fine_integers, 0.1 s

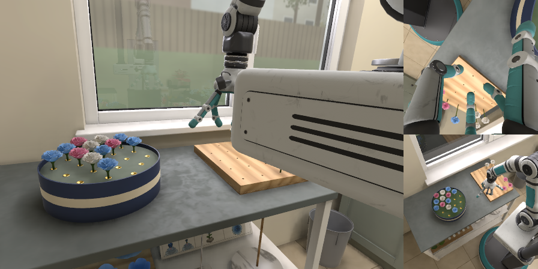R 448 -73 199, 3 0 -100, 89 -45 3, 56, tips 0 -36 146, 110 -35 132, 21 29 146, -21 29 147, -112 -37 129. Base. Camera 8 370 347, 76 -59 -28, -61 -79 3
44848,-7277,19903,26580,16445,400,5562,0,-3613,14641,10967,-3534,13219,2122,2879,14639,-2092,2873,14685,-11248,-3654,12919,0,0,0

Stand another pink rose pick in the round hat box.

43541,-11731,19928,25963,17198,418,5537,0,-3541,14668,11331,-3646,12848,2073,2826,14631,-2106,2876,14680,-11227,-3666,12943,3,-1,0
